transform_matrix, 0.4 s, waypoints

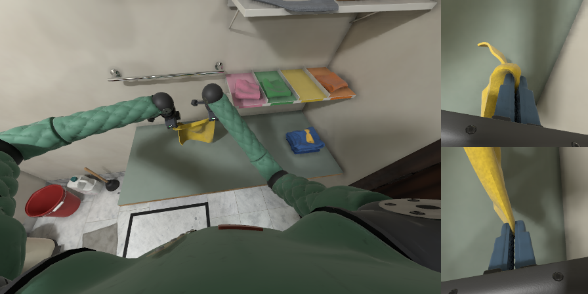R 732 -54 1031, 33 1 -94, 94 0 33, 4. L 733 150 1010, 33 -1 -94, 94 3 33, 3. Base. Head -9 54. Camera 136 -8 1602, 57 -9 -82, -15 -99 0
right matrix: 0.001 0.944 0.330 0.732 1.000 -0.004 0.008 -0.054 0.008 0.330 -0.944 1.031; gripper: 0.004
left matrix: -0.024 0.945 0.327 0.733 0.999 0.029 -0.012 0.150 -0.021 0.327 -0.945 1.010; gripper: 0.003
base: 0.000 0.000 0.000
head: -0.151 0.949

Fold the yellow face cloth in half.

right matrix: -0.005 0.938 0.348 0.737 1.000 0.003 0.007 -0.066 0.005 0.348 -0.937 1.041; gripper: 0.002
left matrix: 0.004 0.940 0.340 0.734 1.000 -0.003 -0.005 0.144 -0.004 0.340 -0.940 1.015; gripper: 0.001
head: -0.152 0.947
